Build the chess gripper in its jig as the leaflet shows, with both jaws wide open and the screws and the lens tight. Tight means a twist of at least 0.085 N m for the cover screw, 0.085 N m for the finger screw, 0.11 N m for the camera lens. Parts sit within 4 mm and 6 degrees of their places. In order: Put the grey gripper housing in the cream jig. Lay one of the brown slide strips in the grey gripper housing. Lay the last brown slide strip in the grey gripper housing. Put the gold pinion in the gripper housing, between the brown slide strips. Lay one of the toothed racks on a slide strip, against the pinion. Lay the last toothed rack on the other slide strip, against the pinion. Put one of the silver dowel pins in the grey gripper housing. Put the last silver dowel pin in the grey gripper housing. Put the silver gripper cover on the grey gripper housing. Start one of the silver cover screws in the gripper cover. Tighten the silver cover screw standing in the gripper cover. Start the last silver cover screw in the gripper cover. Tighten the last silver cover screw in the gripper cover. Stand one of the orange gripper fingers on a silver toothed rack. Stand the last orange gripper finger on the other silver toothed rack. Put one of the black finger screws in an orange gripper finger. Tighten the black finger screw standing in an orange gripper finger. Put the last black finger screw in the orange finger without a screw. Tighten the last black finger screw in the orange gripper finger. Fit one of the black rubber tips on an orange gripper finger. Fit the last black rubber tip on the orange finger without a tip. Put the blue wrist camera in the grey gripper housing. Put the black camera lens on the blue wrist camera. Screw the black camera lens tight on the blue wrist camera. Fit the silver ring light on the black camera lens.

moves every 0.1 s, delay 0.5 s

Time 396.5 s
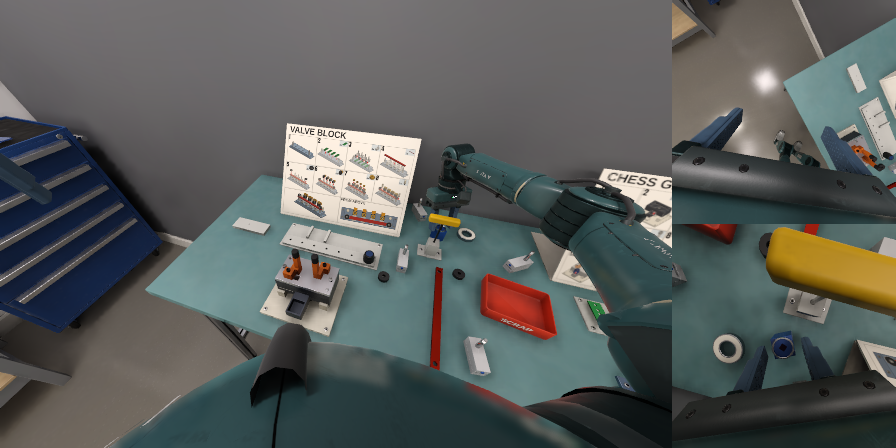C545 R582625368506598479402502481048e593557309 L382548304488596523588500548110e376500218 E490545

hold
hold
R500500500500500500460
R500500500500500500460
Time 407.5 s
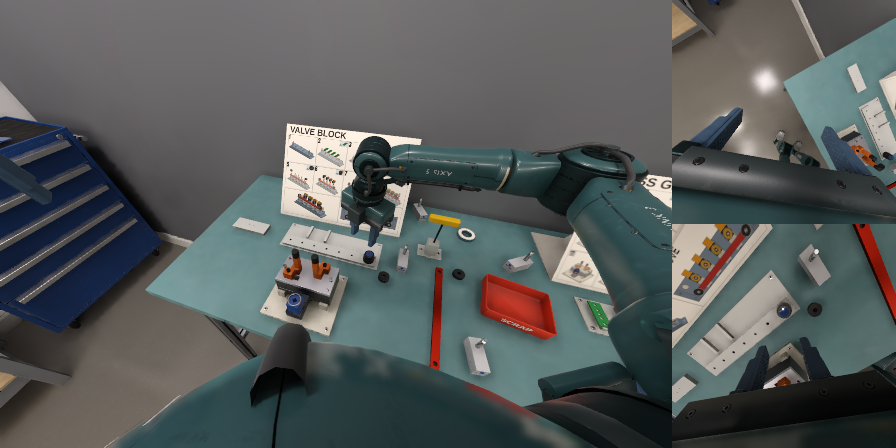C545 R517604343499600504572503431044e587545315 L382548304488596523588500548110e375500218 E490545

hold
R500500500
hold
hold
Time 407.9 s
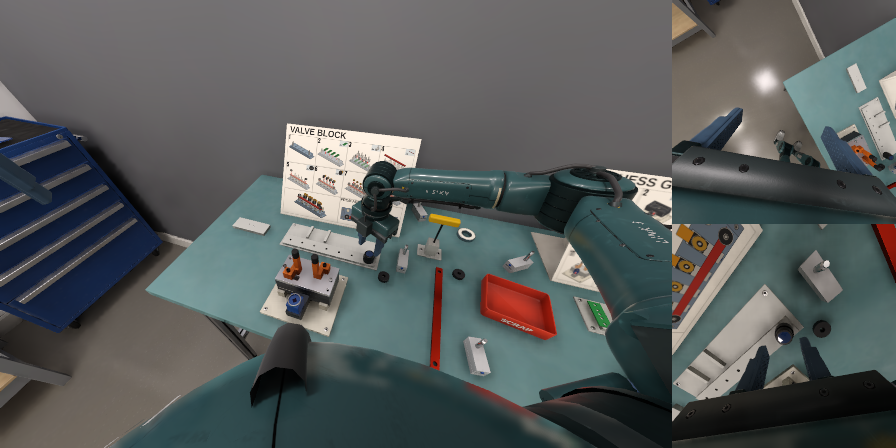C545 R524620348498600501568502427044e589552313 L382548304488596523588500548110e375500218 E490545

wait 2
R500503501
R500508501
R500512501
R501514501
R501514500
R500513500
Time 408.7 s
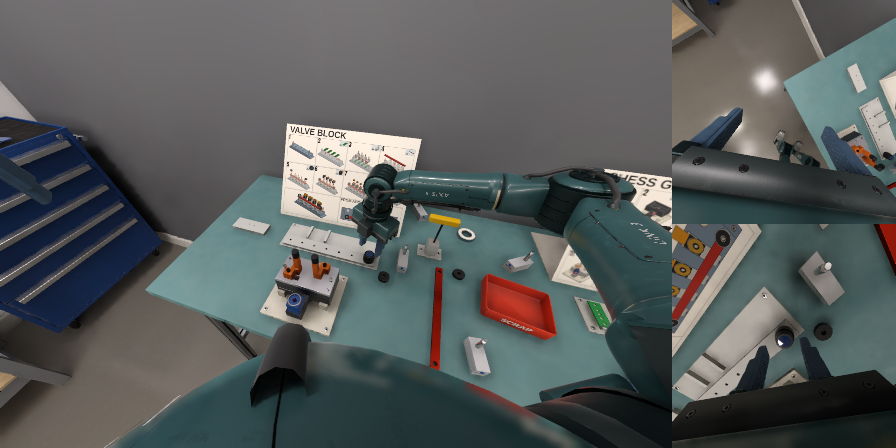C545 R524621348498600500568501426044e589552312 L382548304488596523588500548110e376500218 E490545

R499510500
R500509500
R501507499
R500504499
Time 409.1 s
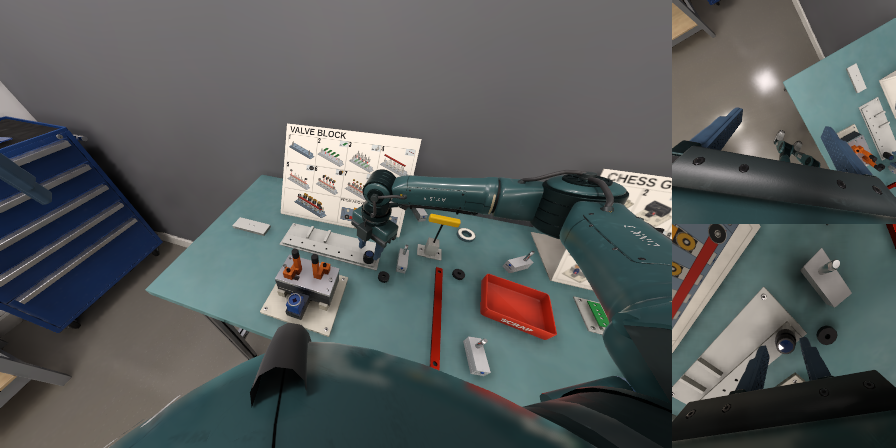C545 R524625348498600500568501426044e588554312 L382548304488596523588500548110e376500218 E490545

R500502500
hold
R500500500
R500499500500500500460
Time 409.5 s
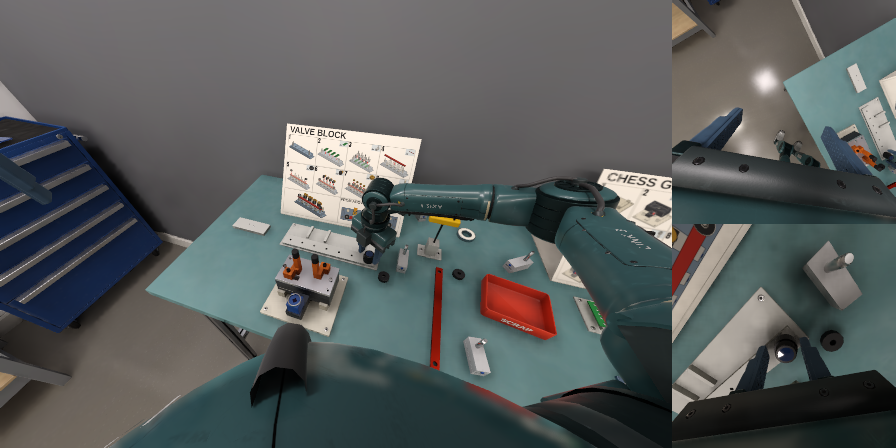C545 R524630348498600500568501426044e588557312 L382548304488596523588500548110e376500218 E490545

R500499500500500500460
R500500500500500500460
R500500500500500500466
hold
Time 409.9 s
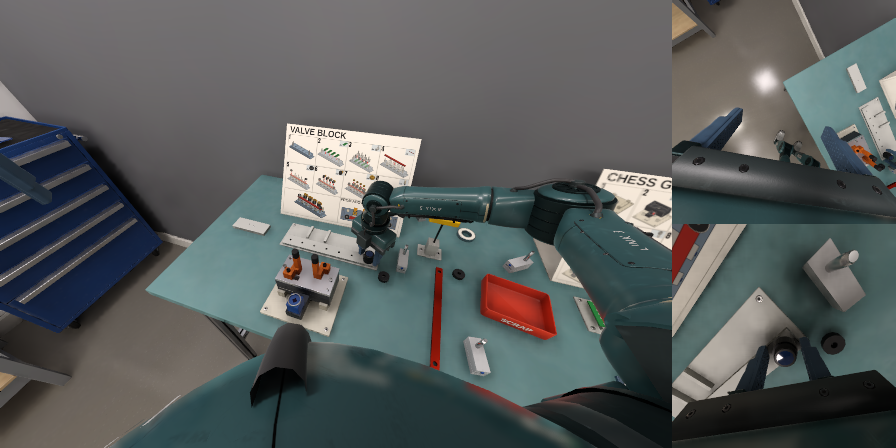C545 R524632348498600500568501426044e588557312 L382548304488596523588500548110e376500218 E490545

hold
hold
hold
R500495500
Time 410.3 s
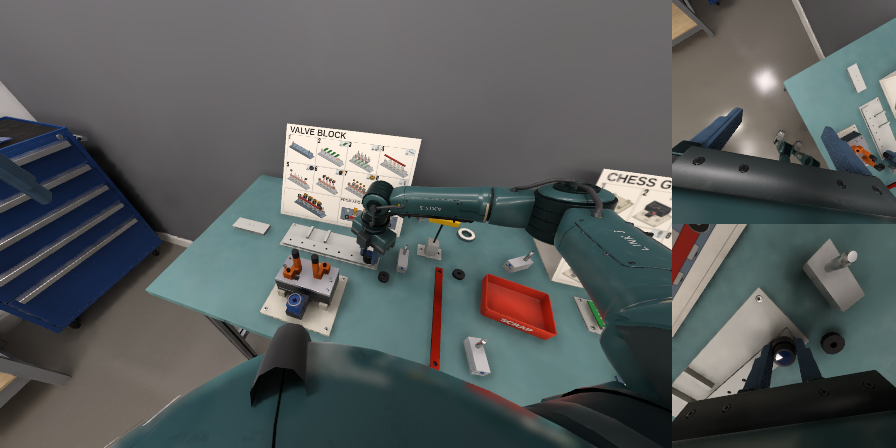C545 R524631348499600500568501426031e588557312 L382548304488596523588500548110e376500218 E490545

R499488497500498500500
R497476485500488500500
R496467471500478500500
R494465464500472500500
R491468462499468500500
R485474465499465500500
R480479468500462500500e490489507
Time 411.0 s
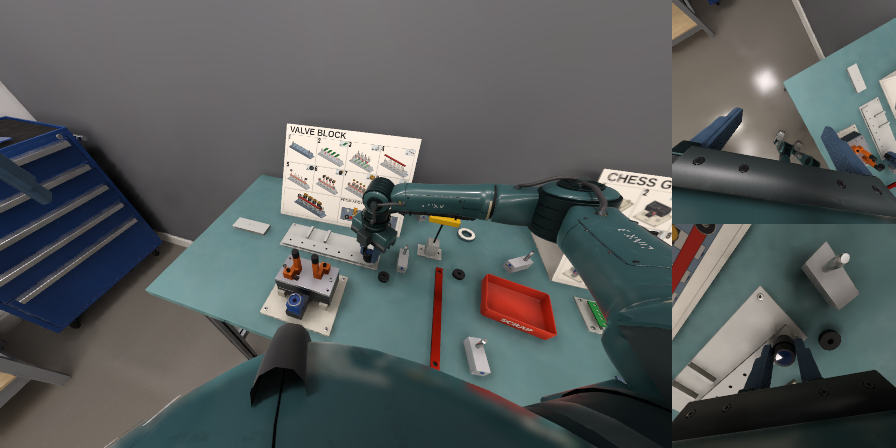C545 R524628347498600500570501429030e588556312 L382548304488596523588500548110e375500218 E490545

R476487472500460500500e482491510
R474494475500458499500e478496511
R472498476499458499500e475499511
R471498476499457500500e471497511
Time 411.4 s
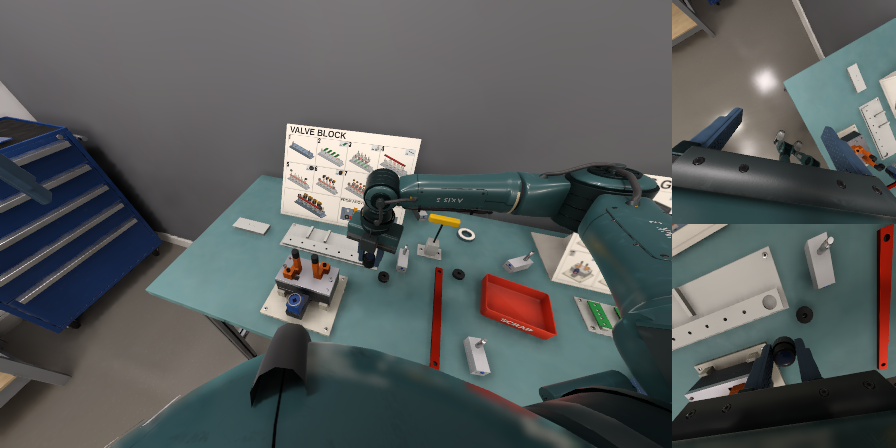C545 R521615334498600500591502459030e592550311 L382548304488596523588500548110e375500218 E490545

R471499479500458500500
R469499483500459500500
R466500488500462500500
R463502491500465501500
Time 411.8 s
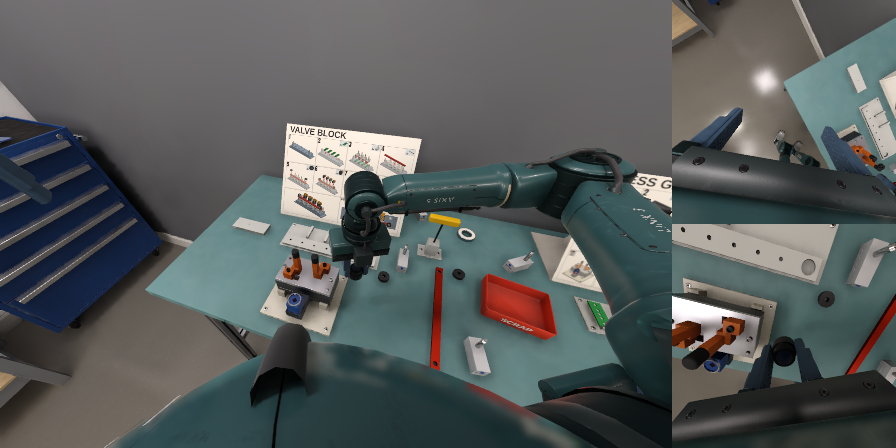C545 R508609319499600499597501526030e586546315 L382548304488596523588500548110e376500218 E490545

R461503495500468501500
R462504498500471500500
R470506499500479500500
R481507499500487501500
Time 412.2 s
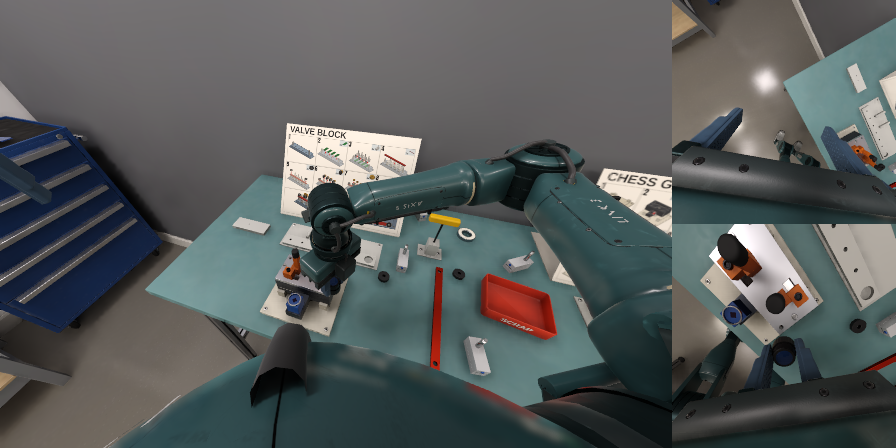C545 R495608310500600498564501577030e572545319 L382548304488596523588500548110e376500218 E490545

R492507500500494501500
R498505500
R500503500
hold
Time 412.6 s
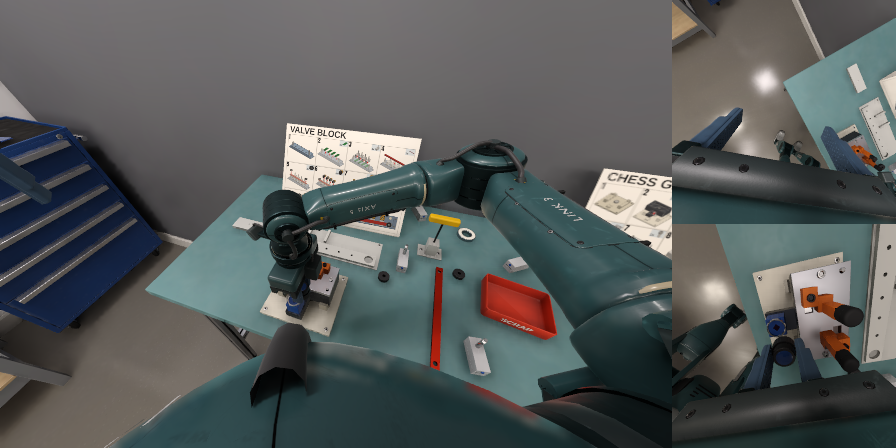C545 R478610307501600498523501597030e555546321 L382548304487596523588500548110e376500218 E490545

R501500500
hold
hold
hold
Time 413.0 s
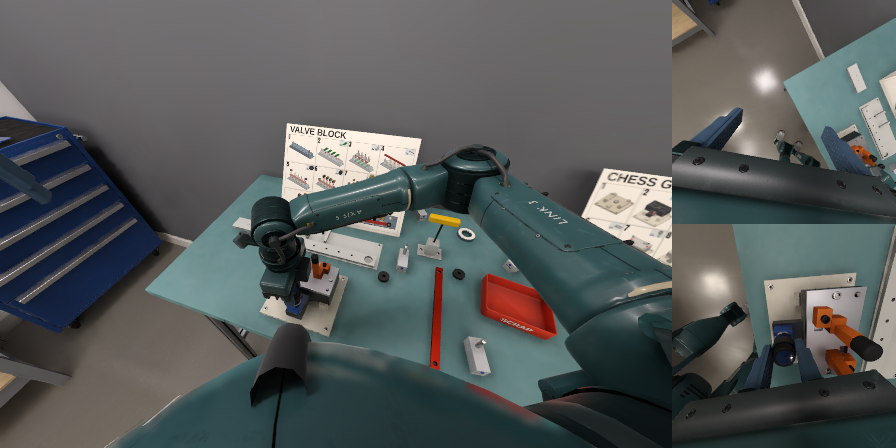C545 R475612307500600498515502599030e550548321 L382548304488596523588500548110e376500218 E490545

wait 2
R500500500
R500501500
R499502500
R499503500
R499504500
R500505500
R500504500
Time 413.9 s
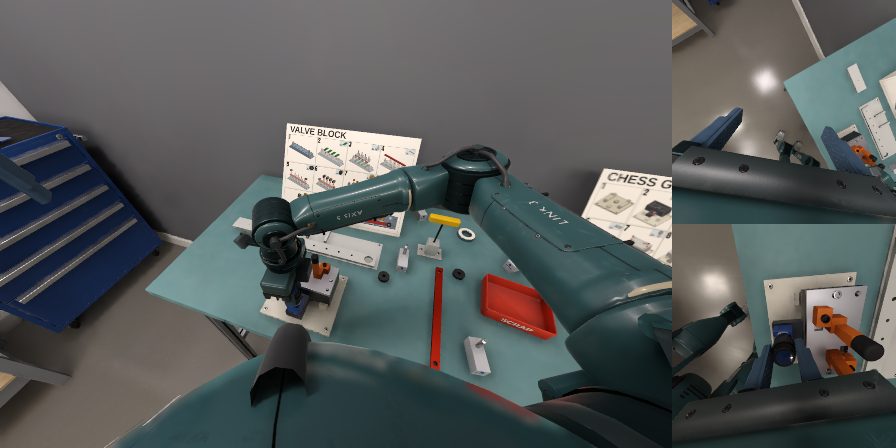C545 R475613307500600498515502599030e551548321 L382548304488596523588500548110e376500218 E490545

R500503500
hold
hold
hold
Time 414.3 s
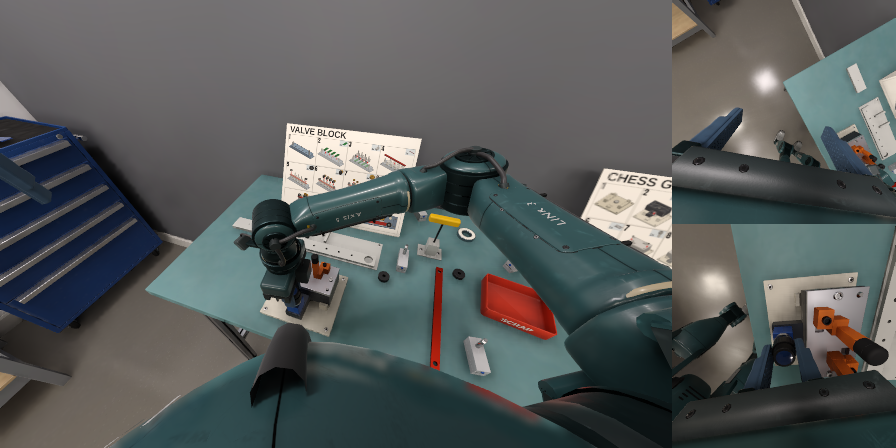C545 R475614307500600498515502599030e550548321 L382548304488596523588500548110e376500218 E490545

hold
hold
R500500500
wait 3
R500501501500512500508
R500502501500527500500
R500502501500542500500
R500502501500553500500
R500502501500559500500
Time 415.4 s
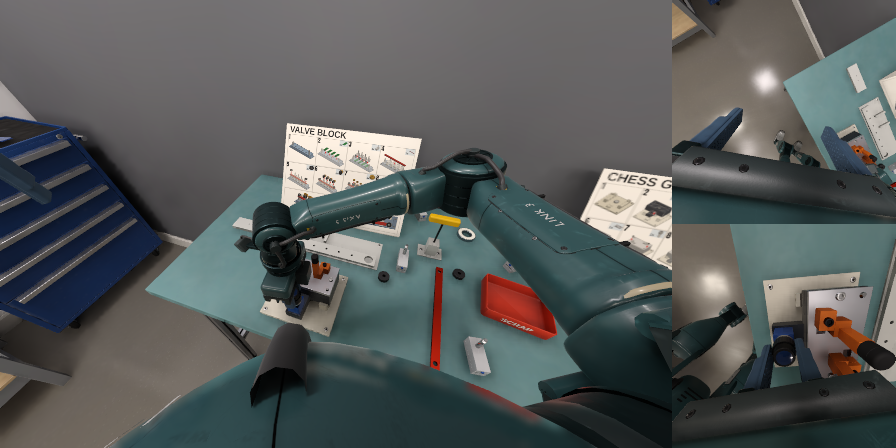C545 R475615307500600498515502599030e550549320 L382548304488596523588500548110e376500218 E490545

R500502501500561500500
R500502501500560500500
R501502500500560500500
R501502500500561500500
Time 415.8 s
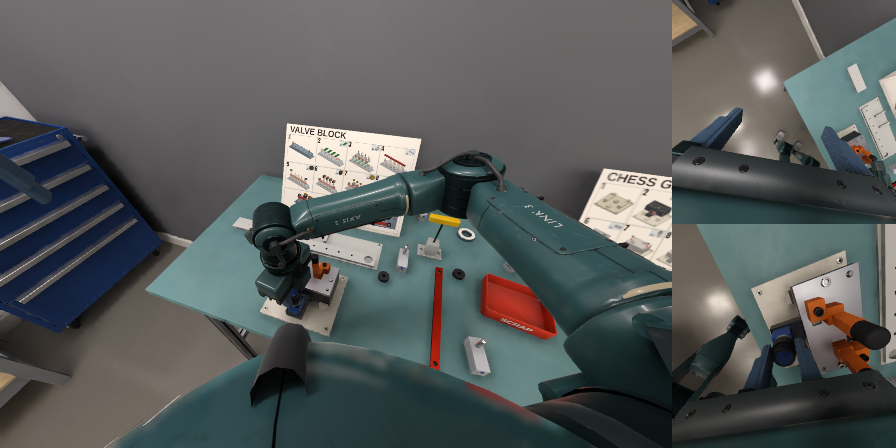C545 R475615308500600498549502587031e550550320 L382548304488596523588500548110e376500218 E490545

R501502500500561500500
R500502500500561500500
R500502500500560500500
R500502500500561500500e502515496
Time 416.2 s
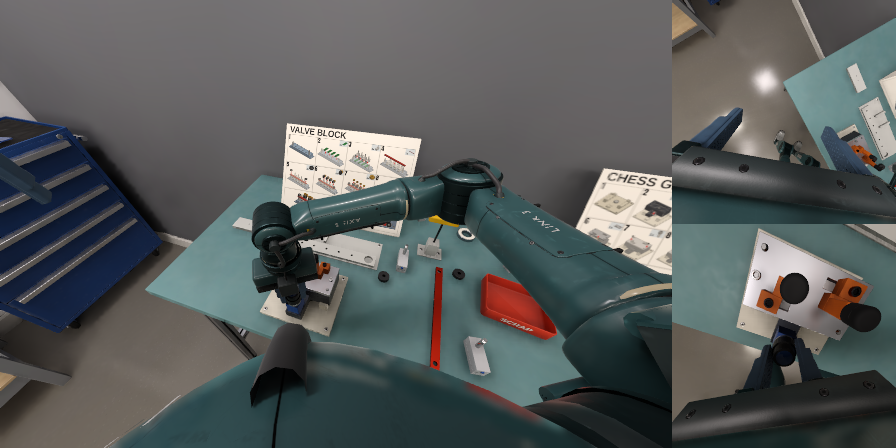C545 R475615309499600499596501528031e550553320 L382548304488596523588500548110e375500218 E490545

R500502500500560500500
R500502500500561500500
R500502500501561500500
R499502500501560500500
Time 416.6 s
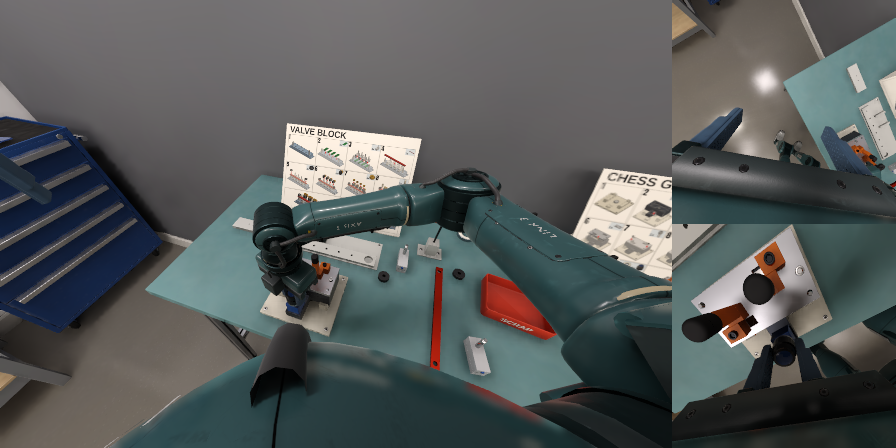C545 R477615309498600500575501434031e551557319 L382548304488596523588500548110e376500218 E490545

R499502501500561500500
R499502501500561500500
R500502501500560500500
R500502501500561500500
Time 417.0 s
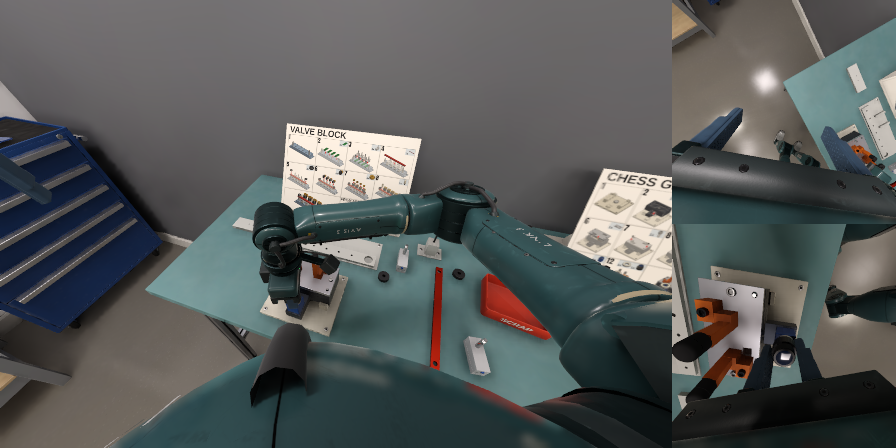C545 R479615308499600501507501400031e552562318 L382548304488596523588500548110e375500218 E490545

R500502501501561500500e500508496
R500502501501561500500e499504498
R500502501500559500500e500499501
R500502501500548500500
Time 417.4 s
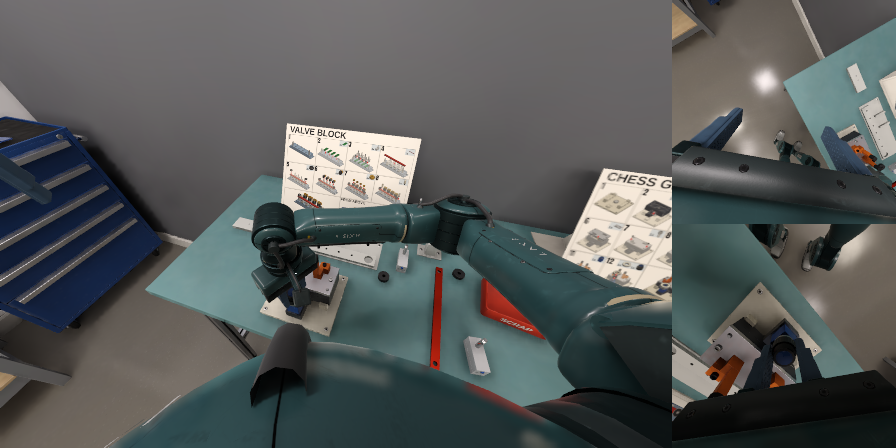C545 R479615306501600501420502440031e551568316 L382548304488596523588500548110e375500218 E490545

R500502501500535500500
R500502501500519500500
R500502501500507500500
hold
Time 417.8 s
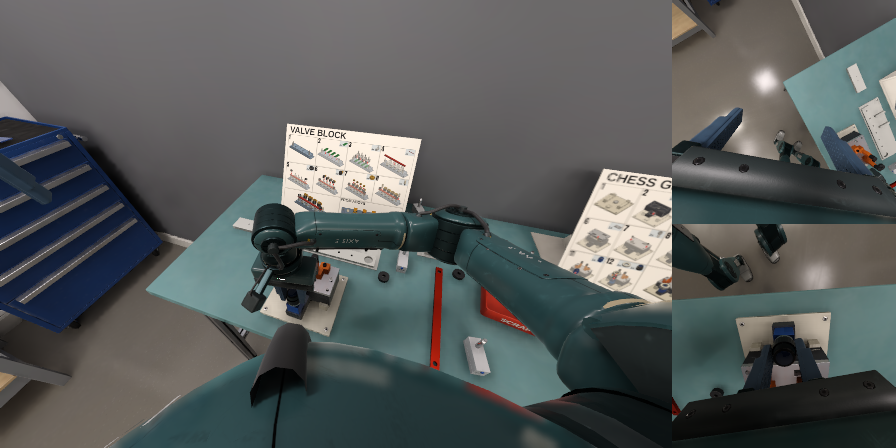C545 R477615305501600501403501525031e551572314 L382548304488596523588500548110e376500218 E490545

hold
R500500500
hold
hold
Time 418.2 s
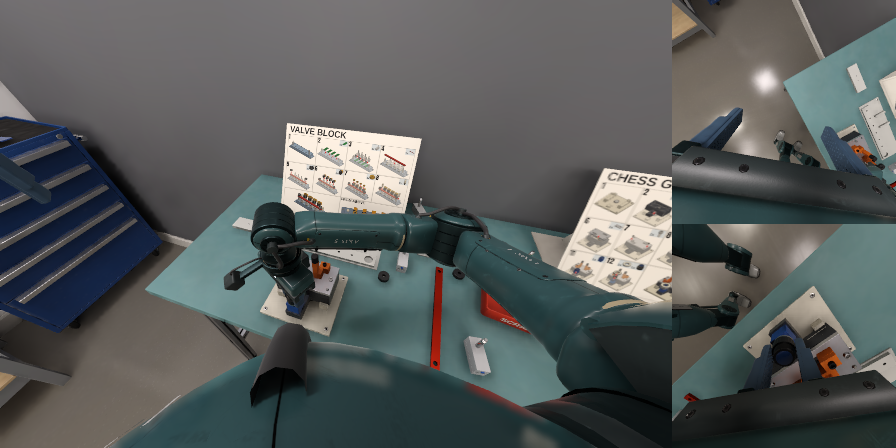C545 R476615305502600499429502571031e551572313 L382548304488596523588500548110e376500218 E490545

hold
R500501501500487500514
R501501501500473500507
R501501501500458500500
R500500500500447500500
R500499500500442500500
R500499500500441500500
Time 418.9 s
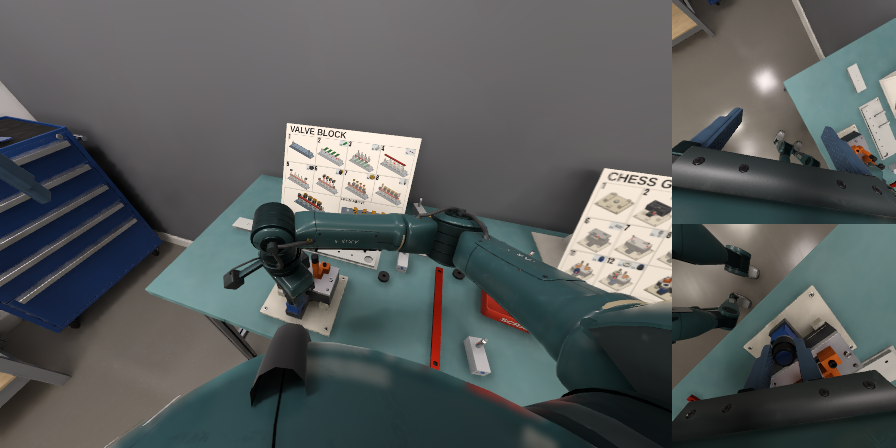C545 R476615305502600499430502572031e551572313 L382548304488596523588500548110e376500218 E490545

R501500500500440500500
R501500500500440500500
R500500500500440500500
R500500500500440500500
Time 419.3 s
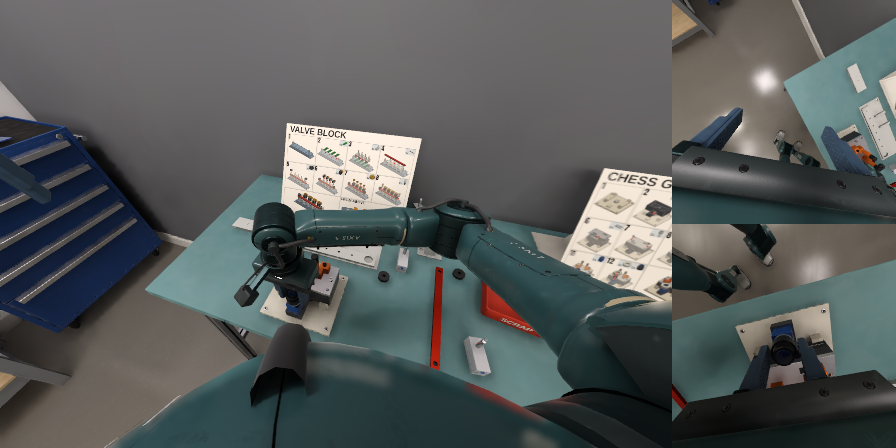C545 R477615306502600500402502521038e551568315 L382548304488596523588500548110e376500218 E490545

R500500500500440500500
R500500500500441500500
R500500500500440500500
R500499501499440500500
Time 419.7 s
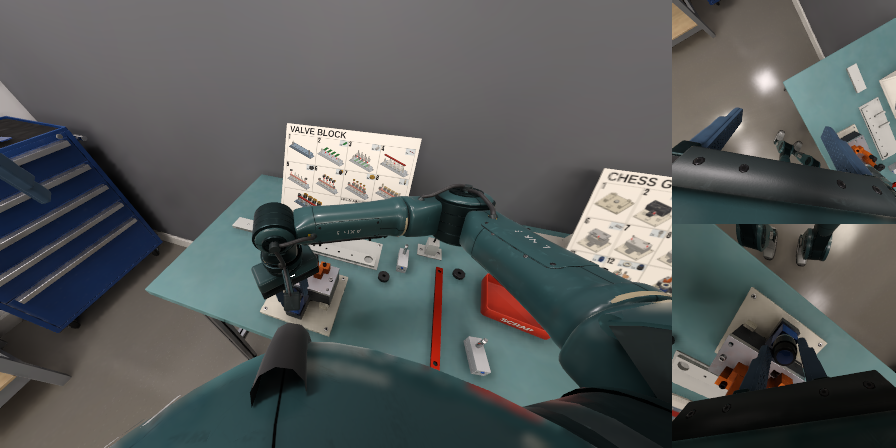C545 R479615307501600502422502438038e551562317 L382548304488596523588500548110e376500218 E490545

R500499501499440500500
R500500500500441500500
R500500500500441500500
R499500500500440500500
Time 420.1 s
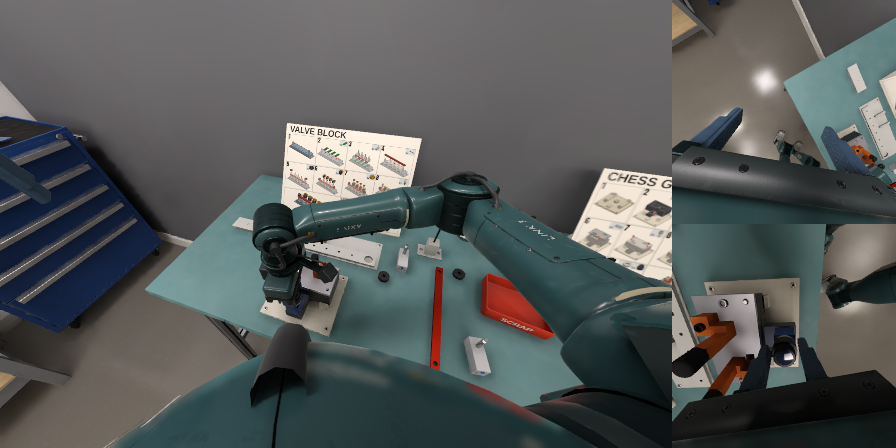C545 R479615308499600502499502400038e551557319 L382548304488596523588500548110e376500218 E490545

R499500500500440500500
R499500500500440500500
R500500500500440500500
R500500500500440500500
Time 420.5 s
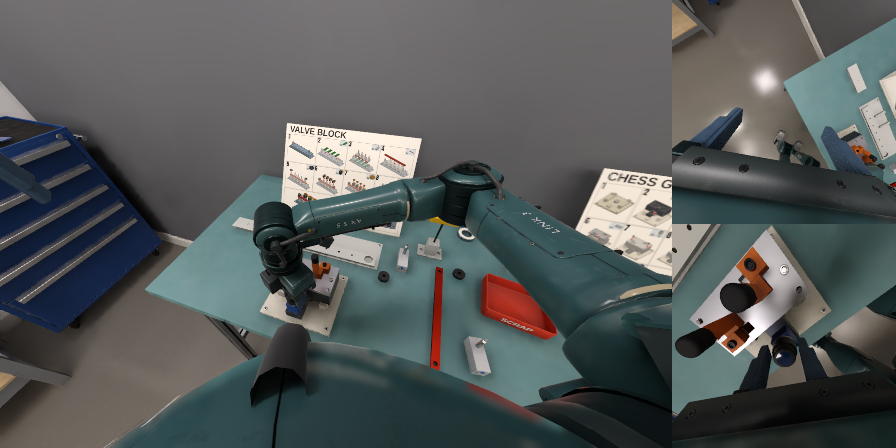C545 R478615309498600500578502437038e551553320 L382548304488596523588500548110e376500218 E490545

R500500500500440500500
R500501500500443500500
R500500500500452499500
R500499500500468500490
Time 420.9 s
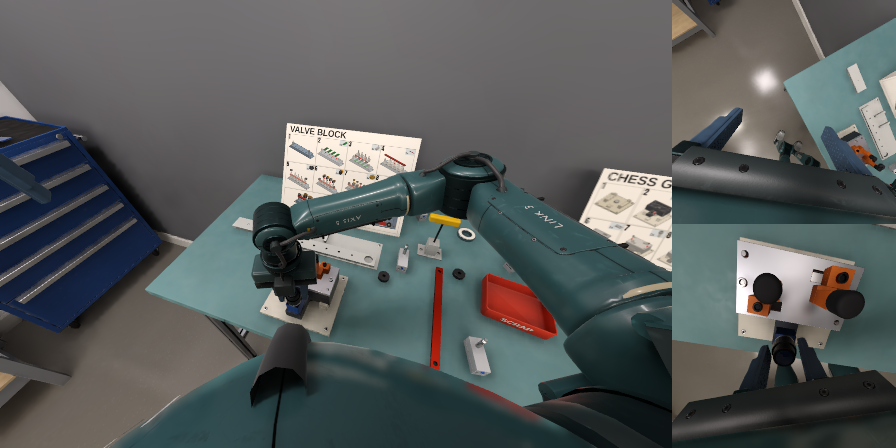C545 R476615309498600499599502510038e550550320 L382548304488596523588500548110e376500218 E490545

R500500500500494500500
R500501500500519500500
R500501500500540500500
R500500500500554500500
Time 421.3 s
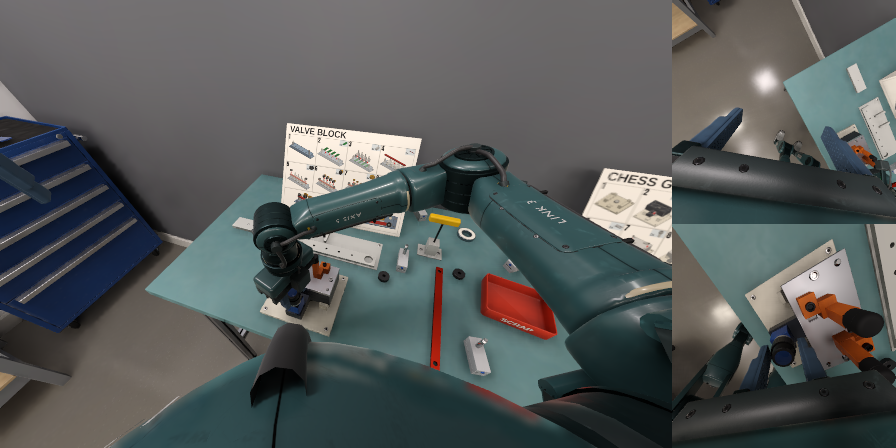C545 R475615308500600498546502589038e550547321 L382548304488596523588500548110e376500218 E490545

R500500500500560500500
R500500500500560500500
R500500501500560500500
R500500501500561501500
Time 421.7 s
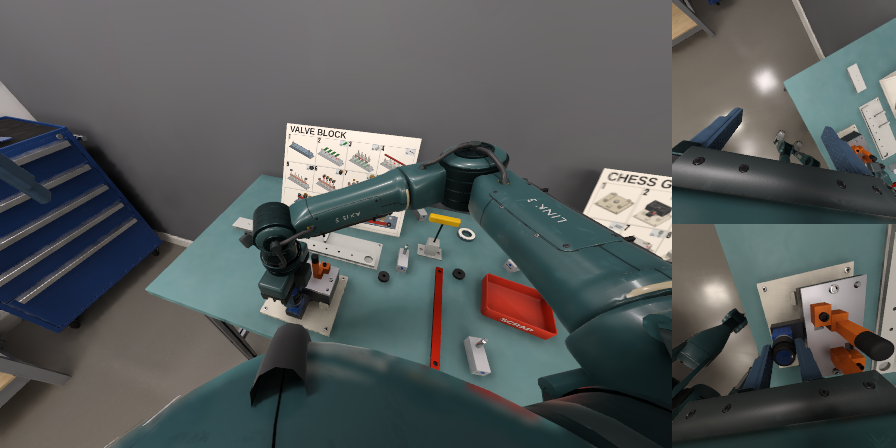C545 R475615307500600498533501594031e550546321 L382548304488596523588500548110e376500218 E490545

R500500501500560501500
R500501500501560501500
R500501500501560500500
R500501500500560500500
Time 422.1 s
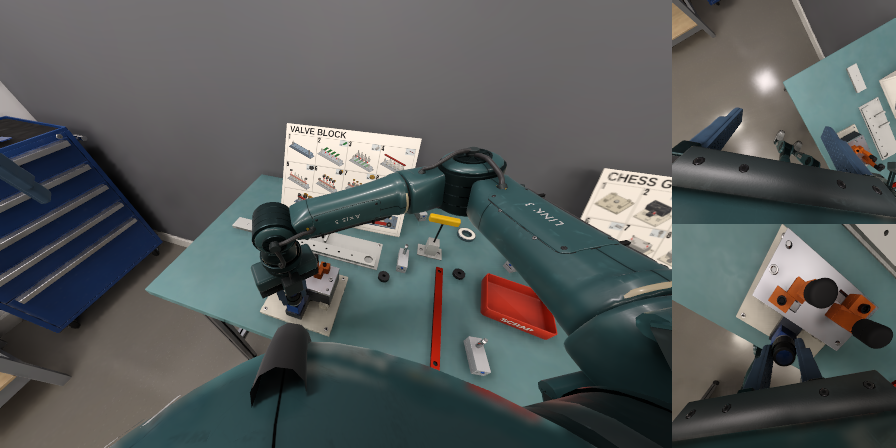C545 R475615308499600499587501549031e550549320 L382548304488596523588500548110e376500218 E490545

R500501501500560501500
R500501501501560501500
R499501501501560500500
R499501501501560500500
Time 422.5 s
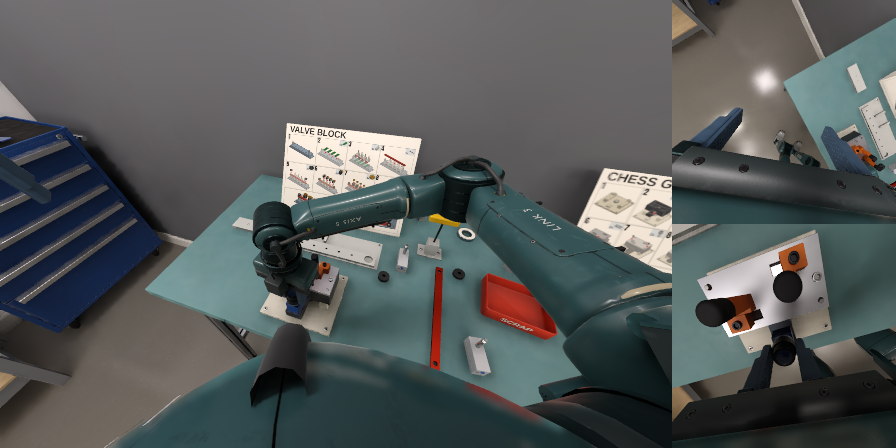C545 R477615309499600500588501452031e551552320 L382548304488596523588500548110e376500218 E490545

R500501501501560500500
R500500501500560500500
R500500501500560500500
R500501501501560500500e500515495
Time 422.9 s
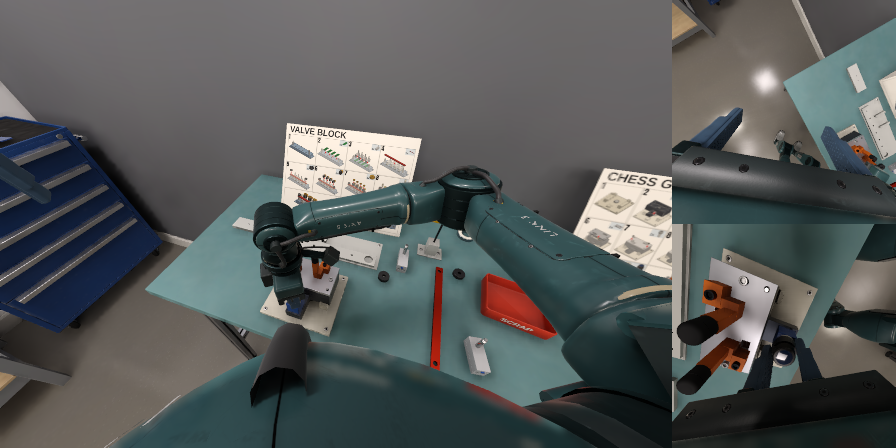C545 R479615309499600501517501402031e551556319 L382548304488596523588500548110e376500218 E490545

R500501500501560500500
R500501500500560500500
R500500500500559499500
R500500500500558499500
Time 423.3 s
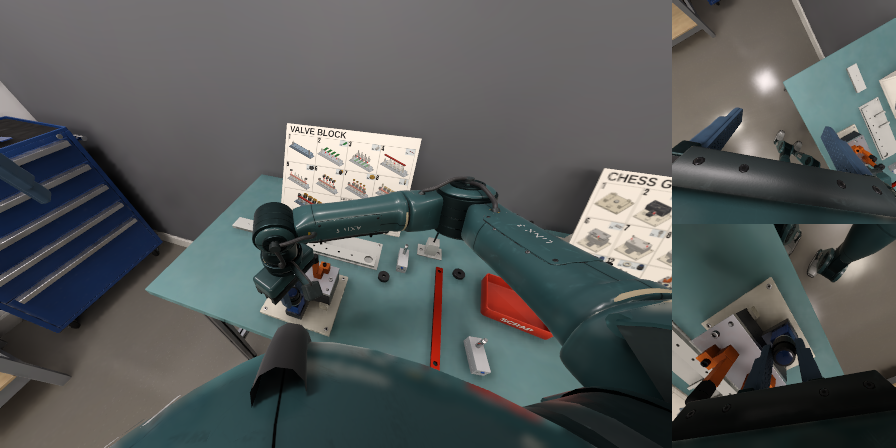C545 R479615307500600501444501417031e551561318 L382548304488596523588500548110e376500218 E490545

R500500500500548500500
R500500500500534500500
R500500500500518500500
R500500500500506500500
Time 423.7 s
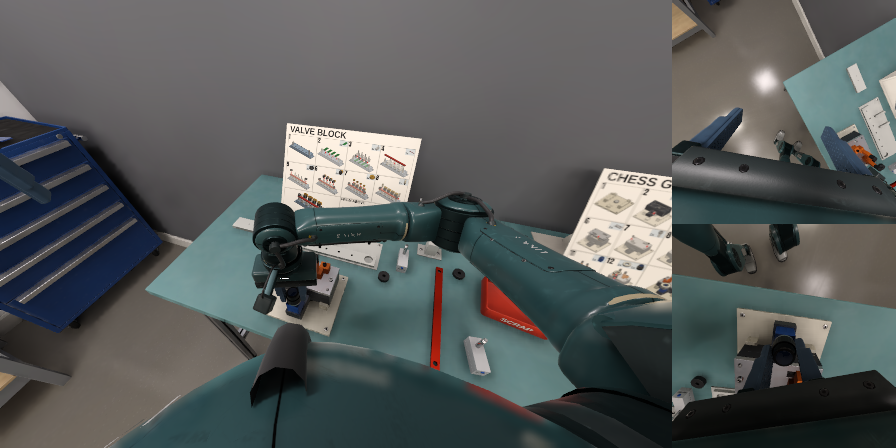C545 R478615306501600501400501504031e552567316 L382548304488596523588500548110e376500218 E490545

hold
hold
R500500500500488500515
R500500500500473500506
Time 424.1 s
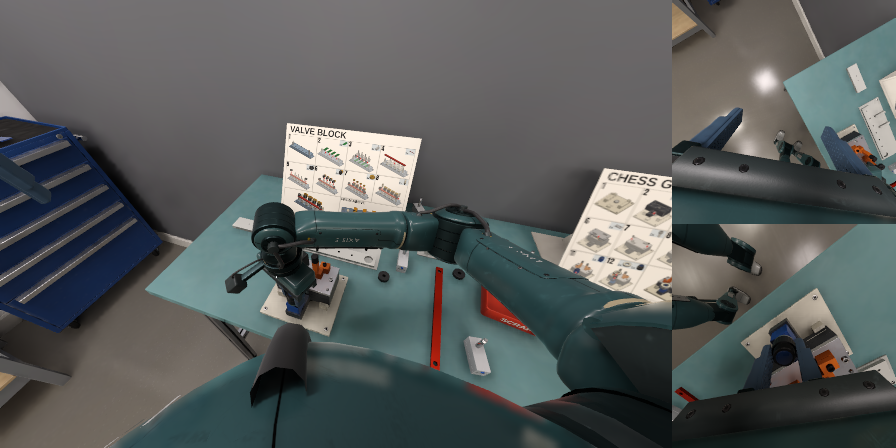C545 R476615306502600499426502568031e551571314 L382548304488596523588500548110e376500218 E490545

R500500500500458500500
R501500500500447500500
R501501501500441500500
R500501501500440500500
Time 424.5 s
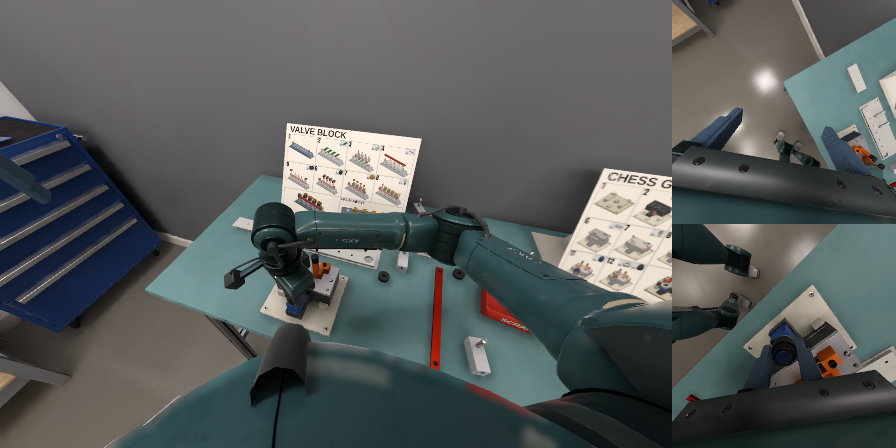C545 R476615306502600499430502572031e551572314 L382548304488596523588500548110e376500218 E490545

R499500501500441500500
R500500500500441500500
R500500500500440500500
R500499500500440500500
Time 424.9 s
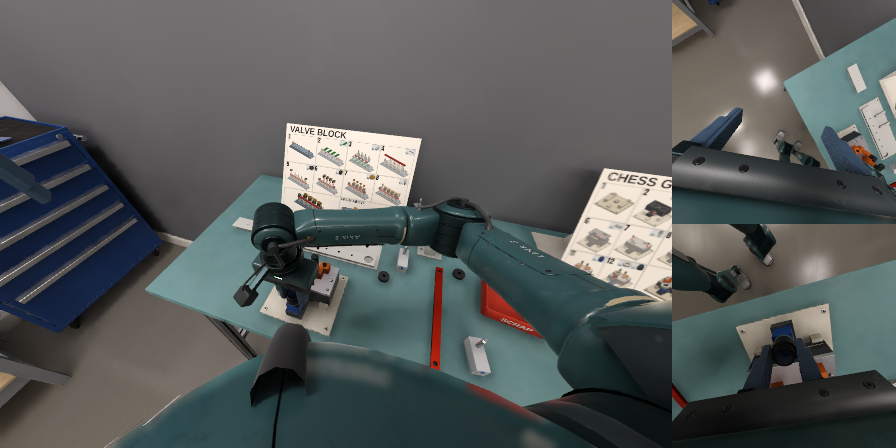C545 R477615306502600500402502522035e551568316 L382548304488596523588500548110e376500218 E490545

R500500500500440500500
R500500499499441500500
R500500500500440500500
R500500500500440500500
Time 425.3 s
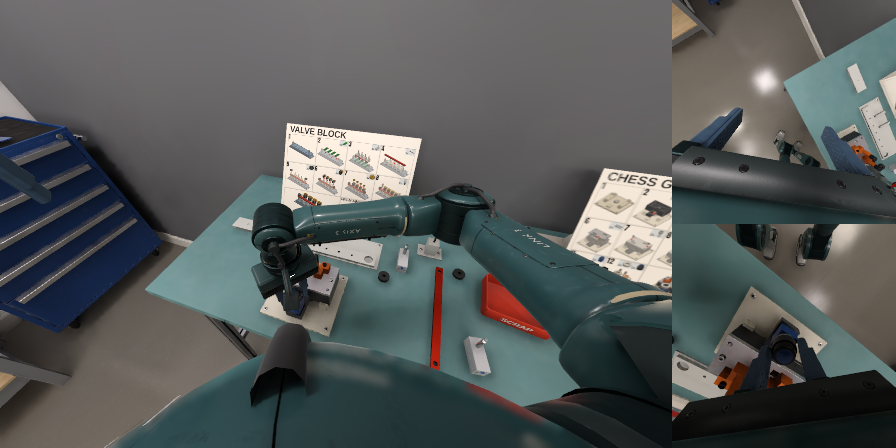C545 R479615307501600502415502447037e551562318 L382548304488596523588500548110e376500218 E490545

R500500500500440500500
R500500500499440500500
R500500500499441500500
R500500500500441500500
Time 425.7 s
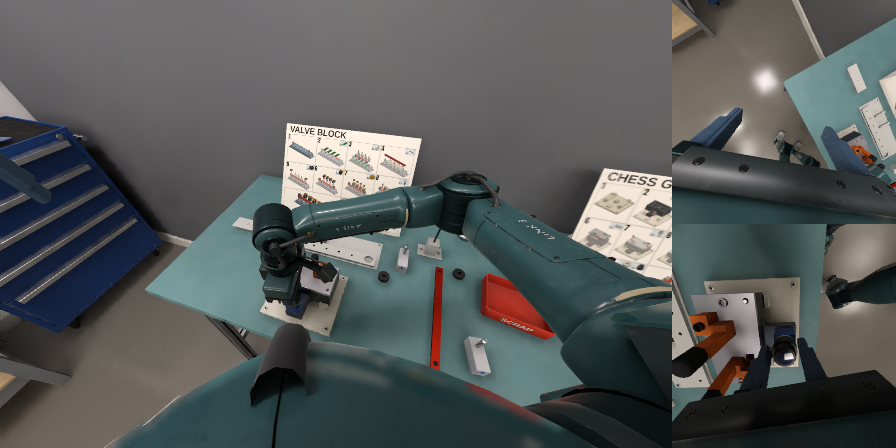C545 R479615308500600502489502401037e551557319 L382548304488596523588500548110e376500218 E490545

R500499500500440500500
R499499500500440500500
R500500500500440500500
R500500500500440500500
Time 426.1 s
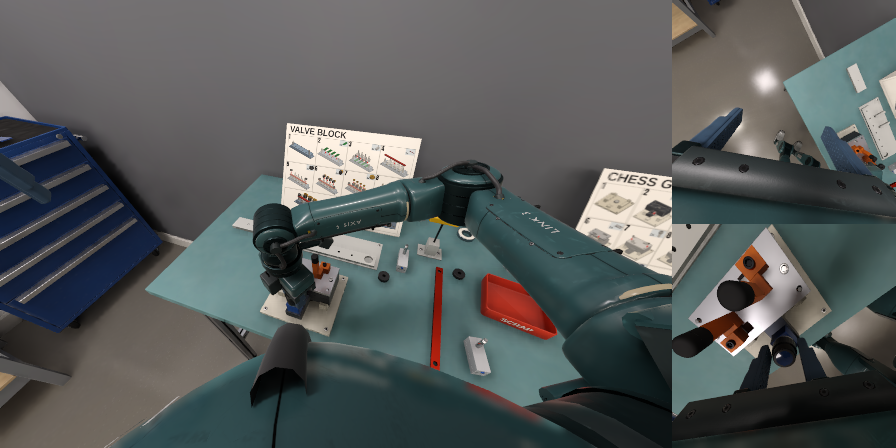C545 R477615309498600500578501438037e551553320 L382548304488596523588500548110e376500218 E490545

R500500500500440500500
R500500500500442500500
R499499500500453500500
R499500500500468500491
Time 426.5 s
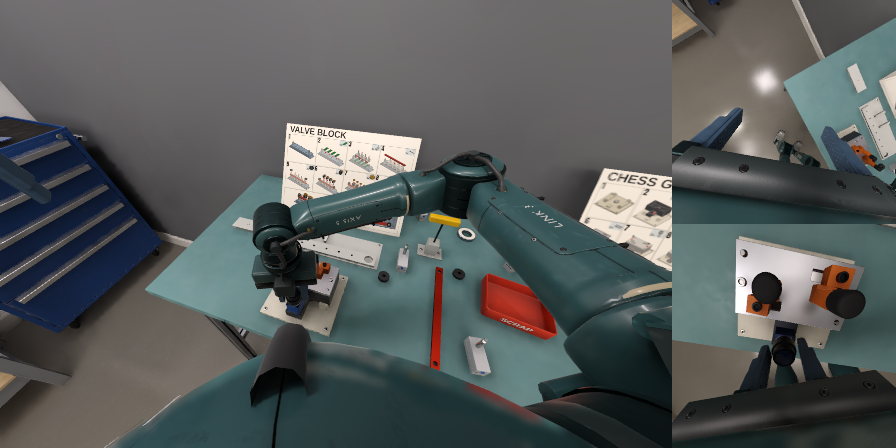C545 R476615309499600499598502521037e550549320 L382548304488596523588500548110e376500218 E490545

R500501500500494500500
R500501500500519500500
R501500501500540500500
R501500501500554500500
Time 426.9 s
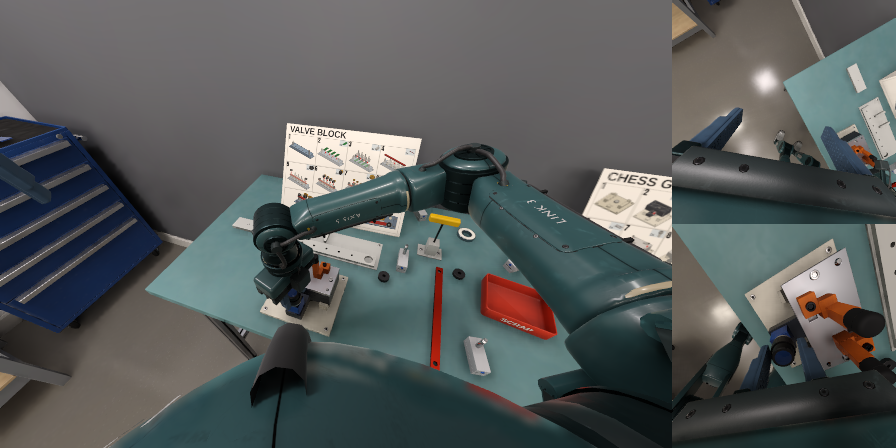C545 R475615307500600498546502589037e550547321 L382548304488596523588500548110e376500218 E490545

R501501501500559500500
R500501501500560500500
R500501501500560500500
R501501500500560500500
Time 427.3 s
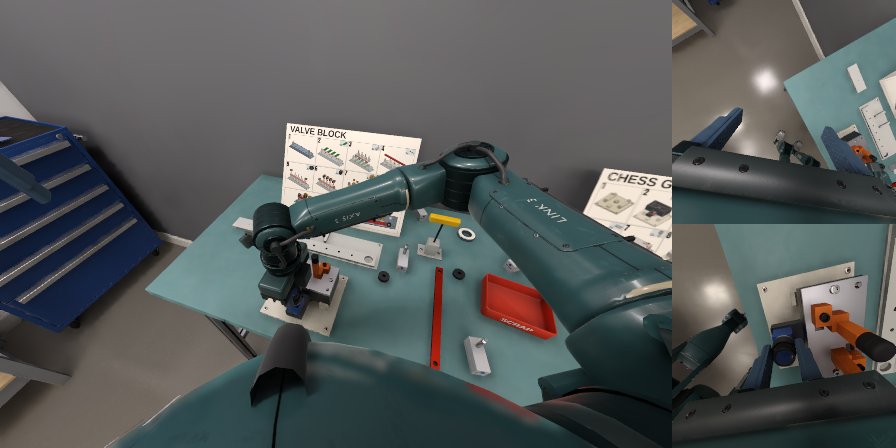C545 R475615307500600498533502594031e550546321 L382548304488596523588500548110e376500218 E490545

R501501500500560500500
R501501501500560500500
R501500501500560500500
R500500501500560500500
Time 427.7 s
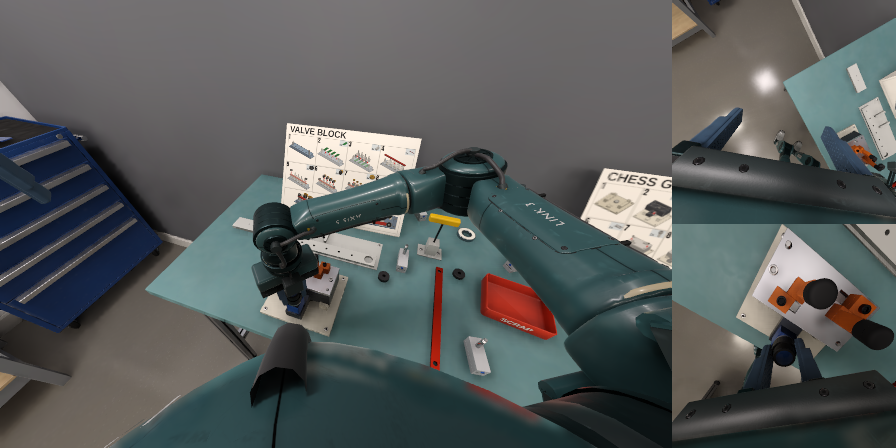C545 R475615309499600499592502539031e550549321 L382548304488596523588500548110e376500218 E490545

R500500500501560500500
R500500500501560500500
R499500500501561500500
R499500501501560500500
